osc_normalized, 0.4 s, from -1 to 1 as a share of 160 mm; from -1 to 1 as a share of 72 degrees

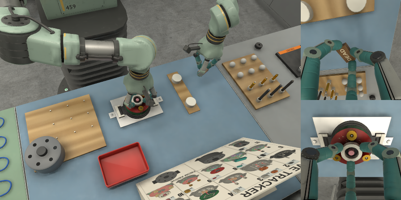R 488 74 62, 0 0 -100, -51 -86 0, 37, tips 0 -25 146, 24 14 146, -23 13 146. L 454 357 80, 0 0 -100, -94 -35 -1, 26, tips 0 6 146, 27 -12 148, -26 -11 148. Base. Camera 845 -93 721, -44 27 -86, 40 91 8

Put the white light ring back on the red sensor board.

[0.003, 0.001, -0.019, 0.000, 0.000, 0.000, 0.69, 0.000, 0.000, 0.000, 0.000, 0.000, 0.000, 0.000, 0.000, 0.000, 0.000, 0.000, 0.000, 0.000, 0.000, 0.000, 0.84, 0.000, 0.000, 0.000, 0.000, 0.000, 0.000, 0.000, 0.000, 0.000, 0.000, 0.000, 0.000]
